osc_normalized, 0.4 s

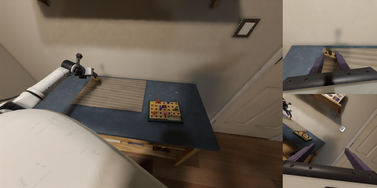R 314 -398 244, 81 58 -7, 56 -72 40, 128. L 481 722 71, 59 41 -70, 57 -82 0, 46. Base. Head 33 46. Camera 138 43 525, 59 38 -71, 54 -84 0

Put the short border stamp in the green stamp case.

[0.000, 0.000, 0.000, 0.000, 0.000, 0.000, -1.00, 0.112, 0.073, -0.137, 0.000, 0.000, 0.000, 0.29, 0.000, 0.000, 0.000, 0.000, 0.000]
